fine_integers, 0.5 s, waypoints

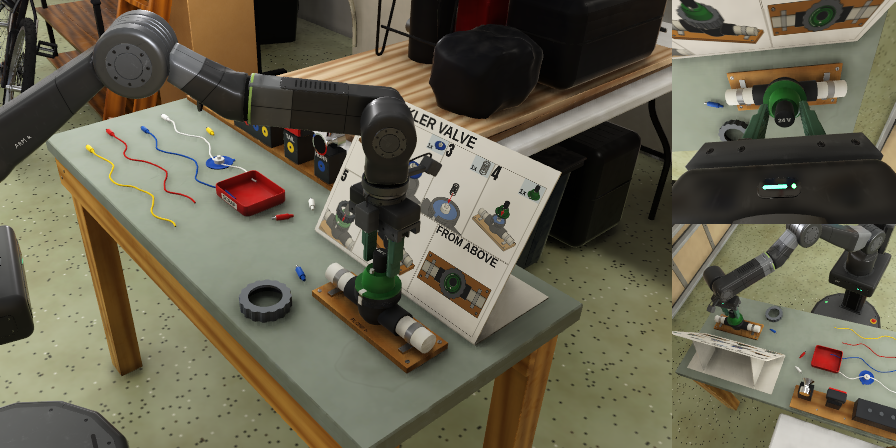R 694 -377 122, 0 1 -100, 23 -97 -1, 44. Camera 245 -1141 770, 36 75 -55, 90 -44 0
69431,-37707,12223,-31151,-3574,20,4431

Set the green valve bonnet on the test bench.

69441,-37766,12402,-31173,-3575,-15,131
